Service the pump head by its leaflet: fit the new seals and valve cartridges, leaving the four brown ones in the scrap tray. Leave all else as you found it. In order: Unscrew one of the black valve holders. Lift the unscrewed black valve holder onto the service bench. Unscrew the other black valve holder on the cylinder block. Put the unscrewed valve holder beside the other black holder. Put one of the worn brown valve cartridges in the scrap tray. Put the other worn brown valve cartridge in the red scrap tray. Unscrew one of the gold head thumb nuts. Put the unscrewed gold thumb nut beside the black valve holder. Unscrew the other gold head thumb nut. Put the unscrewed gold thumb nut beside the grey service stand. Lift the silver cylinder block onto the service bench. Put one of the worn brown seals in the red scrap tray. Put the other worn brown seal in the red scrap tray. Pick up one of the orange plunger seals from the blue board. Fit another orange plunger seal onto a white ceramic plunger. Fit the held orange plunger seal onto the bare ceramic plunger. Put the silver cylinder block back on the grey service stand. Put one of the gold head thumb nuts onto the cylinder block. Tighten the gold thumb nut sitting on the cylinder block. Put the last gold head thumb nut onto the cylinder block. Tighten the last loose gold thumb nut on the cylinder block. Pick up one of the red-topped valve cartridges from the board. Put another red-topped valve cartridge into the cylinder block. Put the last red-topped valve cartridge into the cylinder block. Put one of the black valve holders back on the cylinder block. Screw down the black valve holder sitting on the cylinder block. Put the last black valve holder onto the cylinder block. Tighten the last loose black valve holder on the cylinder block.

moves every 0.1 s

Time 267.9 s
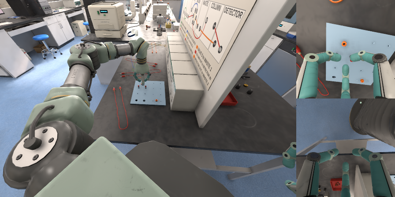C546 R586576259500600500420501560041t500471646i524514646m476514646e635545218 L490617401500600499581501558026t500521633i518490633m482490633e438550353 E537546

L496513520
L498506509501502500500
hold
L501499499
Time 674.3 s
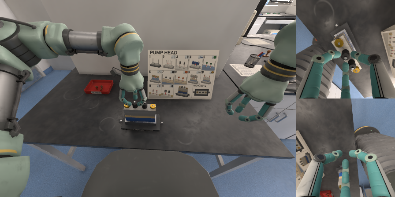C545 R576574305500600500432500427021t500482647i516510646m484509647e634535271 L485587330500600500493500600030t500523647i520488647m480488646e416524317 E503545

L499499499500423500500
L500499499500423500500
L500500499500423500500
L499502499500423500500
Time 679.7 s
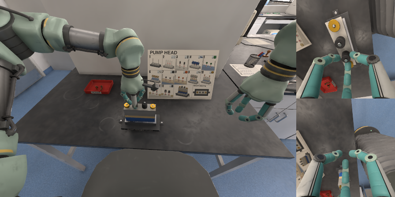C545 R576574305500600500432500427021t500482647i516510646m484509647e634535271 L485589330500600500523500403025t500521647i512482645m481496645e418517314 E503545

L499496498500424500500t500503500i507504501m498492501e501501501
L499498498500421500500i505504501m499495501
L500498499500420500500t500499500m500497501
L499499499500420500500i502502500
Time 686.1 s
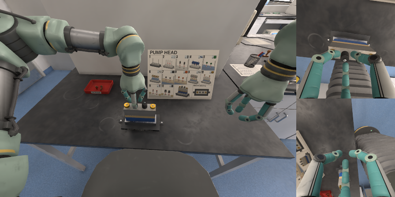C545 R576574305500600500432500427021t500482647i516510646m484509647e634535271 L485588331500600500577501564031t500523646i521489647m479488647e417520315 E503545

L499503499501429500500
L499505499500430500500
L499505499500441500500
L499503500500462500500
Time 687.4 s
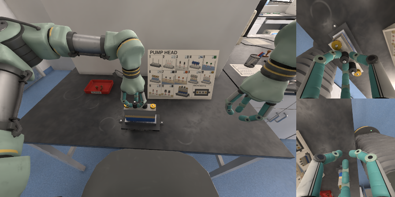C545 R576574305500600500432500427021t500482647i516510646m484509647e634535271 L486590331499600500510500599022t500519647i518490647m484491647e417524317 E503545

L499499499500532500500t500495500m501501499
L499499499500549500500t500494499
L498499499500562500500t500496498i493505497m507503497
L498499499500570499500t500493496i487508494m514506494
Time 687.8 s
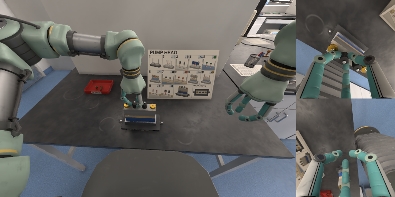C545 R576574305500600500432500427021t500482647i516510646m484509647e634535271 L485590331499600500553501585019t500514647i518489647m483493647e417522316 E503545

L498498499500574499500t500490494i483511490m520508490
L498498499500575499500i485511491m520504491
L498498499500576500500i488511492m522499491
L498498498500576500500i490514493m523494492
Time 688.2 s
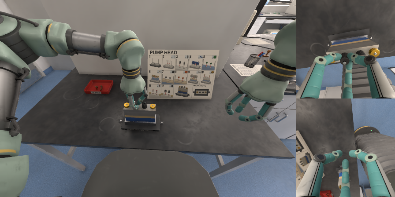C545 R576574305500600500432500427021t500482647i516510646m484509647e633535271 L485591330500600500598500519016t500513645i512486646m483502645e417521316 E503545

L498498499501572500500i491517492m523491492
L497498500501553500500i494520493
L497498501500531500500i496524493m520488494
hold
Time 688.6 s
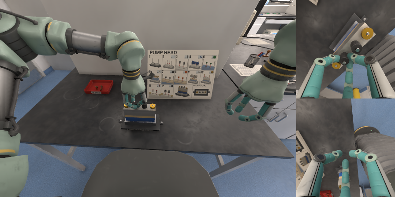C545 R576574305500600500432501427021t500482647i516510646m484509647e633535272 L485591330500600500590500457015t500513645i509482645m488506643e418519316 E503545

Lt499490495m516485496
hold
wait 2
Lt499495498i495509497m506497498
Lt500499500i499500500m499500500
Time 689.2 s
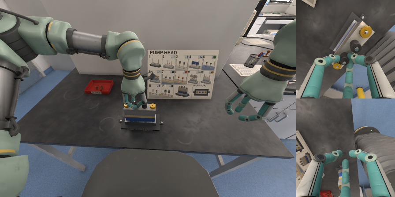C545 R576574305500600500432500427021t500482647i516510646m484509647e633535272 L485591330499600500588500453016t500514646i508482645m487507643e418519316 E503545

Lt500501500i502499500m499499500
Lt500502499i504499500m498496500
Lt500503499i506499500m498495500
Lt500508500i509499501m491490501
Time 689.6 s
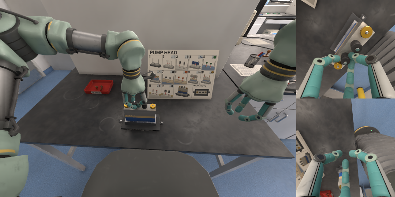C545 R576574305500600500432500427021t500482647i516510646m484509647e633535271 L485591330500600500588500453023t500517646i511481645m483508643e418519316 E503545

Lt500509500i508503501m492484502
Lt500507501i507505502m491483503
Lt500503501i505506501m497484503
Lm501492502
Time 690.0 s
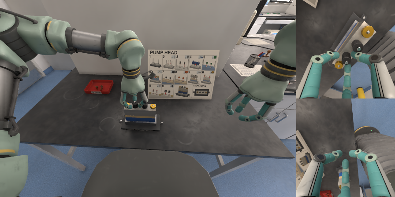C545 R576574305500600500432500427021t500482647i516510646m484509647e634535271 L485590331500600500588500453035t500524646i520485646m474490646e418519315 E503545

Lt500502501m504497501
Li501501500
Lt500503501
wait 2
Lt500505501i502499500m499499500
Lt500506501
L500495498
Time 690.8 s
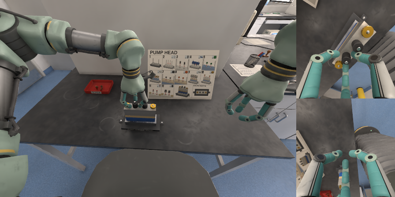C545 R576574305500600500432501427021t500482647i516510646m484509647e634535271 L485590331500600500588500453035t500525646i522487647m478487647e418519315 E503545

L500487498t500506501
L494481496
L482478494
L464479489t500499500
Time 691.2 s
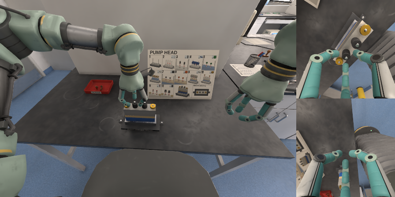C545 R576574305500600500432500427021t500482647i516510646m484509647e634535271 L484586330500600500588500453040t500530647i523486647m477486647e416516313 E503545

L447481484t500497500
L435483481
L428484479
L427484478500500500500e438499453
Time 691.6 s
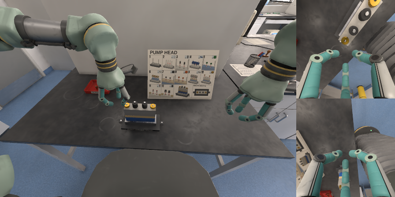C545 R576574305500600500432500427021t500482647i516510646m484509647e634535271 L465580325500600500588500453038t500527647i523486647m477486647e399515303 E503545

L427484478e441502449
L431485478e446505448
L435487479
L443490482
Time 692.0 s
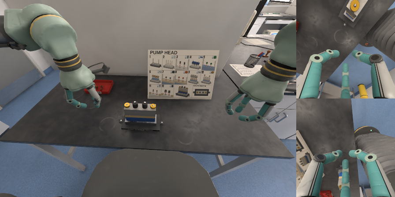C545 R576574305500600500432500427021t500482647i516510646m484509647e634536271 L445576319500600501588500453038t500527647i523486647m477486647e380516286 E503545

L453492485
L468495489
L482497494
hold
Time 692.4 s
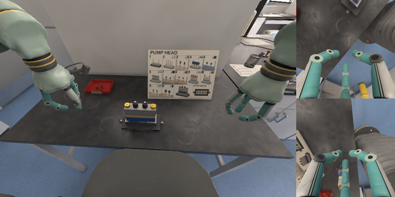C545 R576574305501600500432501427021t500482647i516510646m484509647e634535271 L431574315501600500588500453038t500527647i523486647m477486647e372520276 E503545

hold
hold
hold
Rt500496500i503502500m497502500 Lt500503500i503499500m497498500
Rt500488500i510506500m489507500 Lt500511500i510494500m489494500
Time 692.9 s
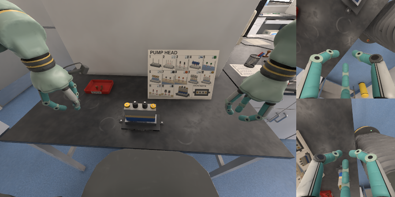C545 R576574305501600500432501427022t500481647i516510646m484509647e634535271 L430574315500600500588500453039t500528647i524486647m477486647e372520276 E503545

Rt500480500i517510500m482511500 Lt500519500i517490500m482490500
Rt500475499i522513500m478513500 Lt500522500i520489500m480489500
Rt500477499i522512500m479512500 Lt500515499
Ri515508500 Lt500508499
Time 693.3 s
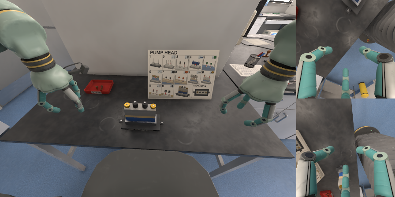C545 R576574305501600500432501427071t500455647i537522647m463521647e634535271 L430574315500600500588500453082t500550647i542476647m458475647e372520276 E503545

hold
Li501499500
hold
hold
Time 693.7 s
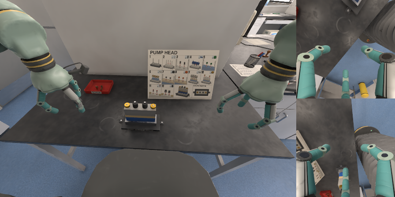C545 R576574305501600500432501427087t500448646i545526647m455526647e634535271 L430574315500600500588500453088t500552646i545474647m455474647e372520276 E503545

hold
hold
hold
hold
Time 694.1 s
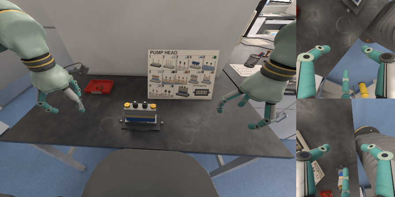C545 R576574305501600500432501427088t500448646i545526647m455526647e634535271 L430574315500600500588500453089t500552646i545474647m455474647e372520276 E503545

hold
hold
hold
hold
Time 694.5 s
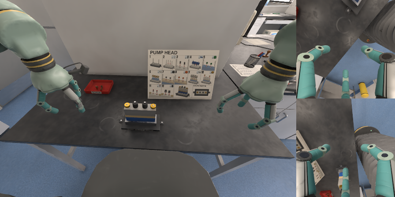C545 R576574305501600500432501427088t500448646i545526647m455526647e634535271 L430574315500600500588500453089t500552646i545474647m455474647e372520276 E503545

done
